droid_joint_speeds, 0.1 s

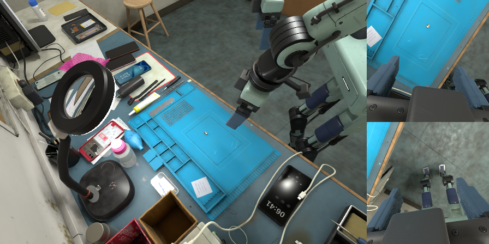R joints -35 30 -2 99 -21 60 44, 362 23 225, 0 0 -100, 0 -100 0, 94. L joints 10 18 -1 106 -13 34 -29, 439 276 179, 28 -12 -95, -38 -92 0, 94. Torso joints 337. Camera 506 630 627, 14 -56 -81, -99 -9 -11

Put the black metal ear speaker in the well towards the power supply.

[0.00, 0.00, 0.00, 0.00, 0.00, 0.00, 0.00, 0.00, 0.73, 0.64, 0.69, -0.39, 0.34, -0.35, -1.07, 0.00, 0.000]
